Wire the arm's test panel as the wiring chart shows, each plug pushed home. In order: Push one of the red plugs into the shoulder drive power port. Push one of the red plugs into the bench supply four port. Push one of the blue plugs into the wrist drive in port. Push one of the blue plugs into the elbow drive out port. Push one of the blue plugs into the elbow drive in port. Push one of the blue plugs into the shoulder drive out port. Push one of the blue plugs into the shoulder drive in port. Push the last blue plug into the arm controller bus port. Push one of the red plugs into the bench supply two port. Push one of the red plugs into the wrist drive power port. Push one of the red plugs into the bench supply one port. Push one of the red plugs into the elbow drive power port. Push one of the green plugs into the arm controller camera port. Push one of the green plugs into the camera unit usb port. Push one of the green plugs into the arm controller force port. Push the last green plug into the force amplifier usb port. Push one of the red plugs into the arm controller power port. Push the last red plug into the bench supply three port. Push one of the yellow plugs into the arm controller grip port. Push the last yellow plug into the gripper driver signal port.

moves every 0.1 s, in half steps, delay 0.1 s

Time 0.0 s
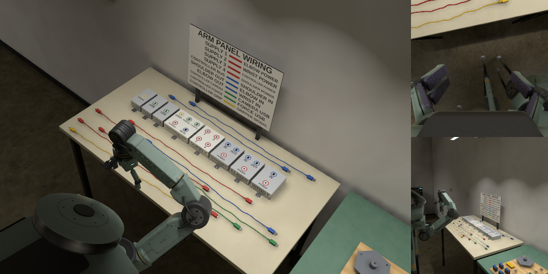C548 R448820489500600500564501424120e513803444

hold
R500494500
R500480500e500482500
R500466500e500466500
R500462500e502460500
R500472500e502468500
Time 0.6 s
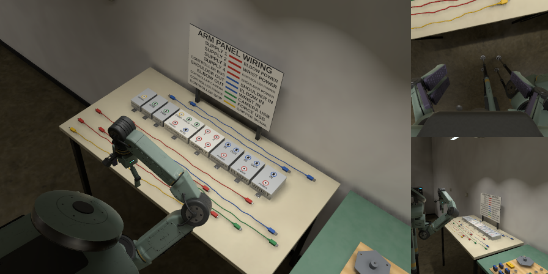C548 R448813489500600500565501424120e513797444

R500486500e502482500
hold
hold
hold
hold
R490486510505502518460
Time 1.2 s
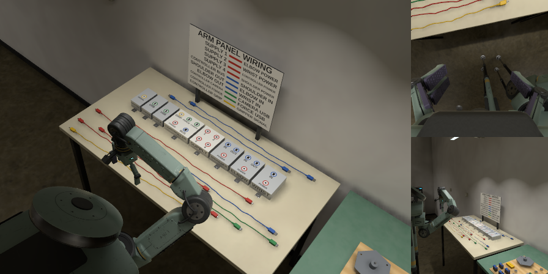C548 R448812489500600500564501424120e513795444

R483470521512504538460
R483458527514506549460
R487448529516508553460
R493436528517508557460
R501424526517508559460
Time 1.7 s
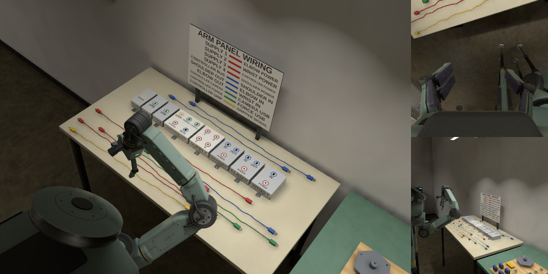C548 R444801496462592513554533422093e521806444

R515412525519510565460
R529400525519512569460
R547392520519514569460e531562483
R565386515519514569466
R582388508519514569500
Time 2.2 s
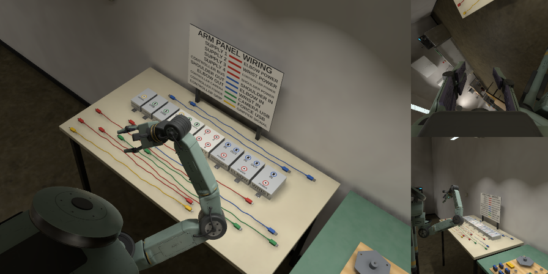C548 R452775502420550532513568428048e529822441

R594396504517514567500
R606406497517512561500
R616412491517512559500
R625420484517512559500
R631432478517512555500
